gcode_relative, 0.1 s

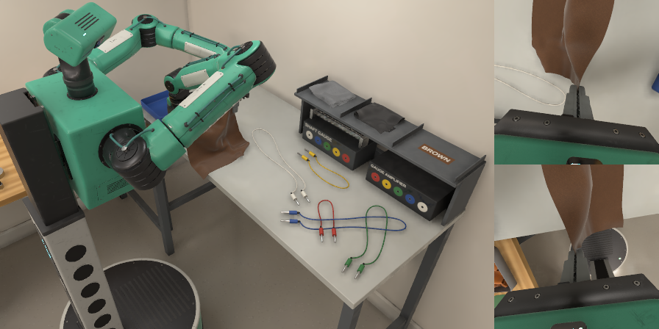R 391 80 987, 2 7 -100, -1 -100 -7, 2. L 627 76 984, -5 6 -100, -1 100 7, 2. Base. Camera -242 -1069 1891, 49 60 -64, 77 -63 0

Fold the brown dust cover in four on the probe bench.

T1 G91 G1 X0.2 Y7.9 Z-5.2 A0.2 B0.1 C0.1 S0.3
T2 G91 G1 X0.3 Y7.5 Z-5.0 A0.2 B0.1 C0.0 S0.0
